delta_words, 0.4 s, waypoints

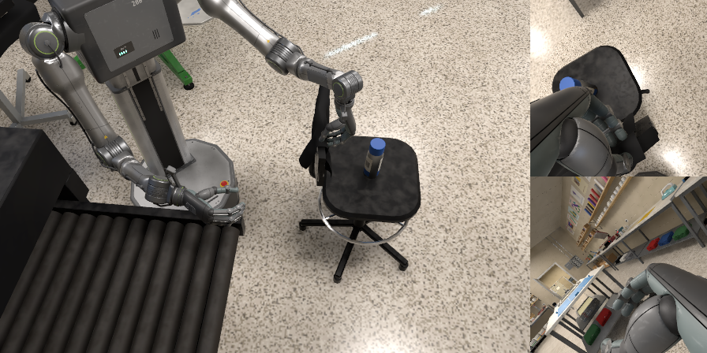R -159 1097 681, 92 18 34, 35 0 -94, 44, tips 18 25 148, 25 87 149, 5 87 149, -15 88 145, -33 90 130. L 144 1181 966, -64 77 -3, -77 -64 1, 19, tips 18 -38 148, 25 -74 149, 4 -74 149, -15 -72 144, -33 -74 130. Camera 2145, -5 82 57, 100 7 0

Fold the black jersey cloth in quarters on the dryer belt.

R right 0 open 1t500500500i500500500m500500500r500500500l500500500 L right 2 up 1 close 19t501480494i500508498m500504499r500502500l500503500
